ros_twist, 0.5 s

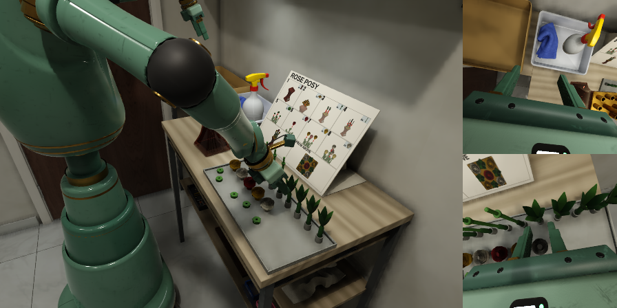R 440 -445 895, 56 -7 -83, -12 -99 0, 30. L 566 261 1162, 38 -4 -93, -12 -99 0, 70. Base. Camera -7 -906 1393, 45 72 -53, 85 -52 1

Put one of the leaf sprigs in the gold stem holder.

right_twist: {linear: {x: 0.017, y: -0.004, z: -0.023}, angular: {x: 0.01, y: 0.01, z: 0.00}}
right_gripper: {position: 0.030}
left_twist: {linear: {x: 0.000, y: 0.000, z: 0.000}, angular: {x: 0.00, y: 0.00, z: 0.00}}
left_gripper: {position: 0.070}
cmd_vel: {linear: {x: 0.000, y: 0.000}, angular: {z: 0.000}}
